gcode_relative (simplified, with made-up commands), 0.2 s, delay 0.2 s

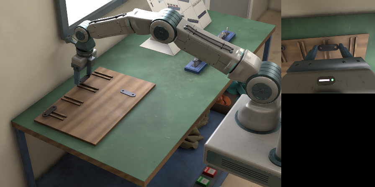R 782 90 57, 17 1 -99, 3 -100 -1, 74. Base. Camera -254 1257 1058, 44 -69 -58, -85 -53 -2

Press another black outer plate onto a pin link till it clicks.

G91 G1 X-25.7 Y-39.2 Z7.6 A0.0 B-0.1 C-0.5 S63.8
